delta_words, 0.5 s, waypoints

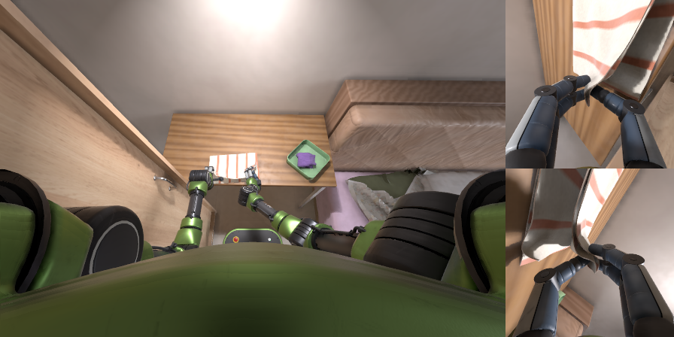R -6 942 409, -8 36 93, -58 -77 24, 0, tips 0 -6 141, 12 7 144, -12 6 144. L -237 937 395, -4 68 73, 4 73 -68, 0, tips 0 5 141, 12 -7 144, -12 -7 144. Base. Head 0 66. Camera 1789, 0 91 41, 100 0 0

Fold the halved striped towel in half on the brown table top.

R near 1 tipnear 5 cw 4 tipleft 7t500515492i500487494m500487494 L left 1 down 5 near 5 tipaway 1 ccw 1t500485492i500513494m500513494 B500500500 E500500
